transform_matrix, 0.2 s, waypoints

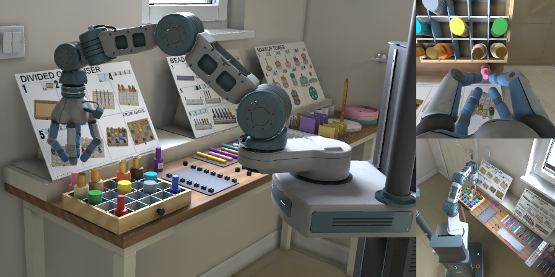R 674 -156 122, 0 0 -100, 100 -1 0, 27, tips 0 -23 157, 23 0 157, 0 23 158, -23 0 157. Base. Camera 512 1222 589, -13 -95 -29, -99 12 5
matrix: 0.010 1.000 0.001 0.674 1.000 -0.010 0.001 -0.156 0.001 0.001 -1.000 0.122; gripper: 0.027; thumb: 0.000 -0.023 0.157; index: 0.023 0.000 0.157; middle: 0.000 0.023 0.158; ring: -0.023 0.000 0.157
base: 0.000 0.000 0.000

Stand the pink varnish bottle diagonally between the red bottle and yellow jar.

matrix: 0.020 1.000 0.002 0.675 1.000 -0.020 -0.002 -0.157 -0.002 0.002 -1.000 0.082; gripper: 0.029; thumb: 0.000 -0.024 0.157; index: 0.024 0.000 0.157; middle: 0.000 0.025 0.158; ring: -0.025 0.000 0.157
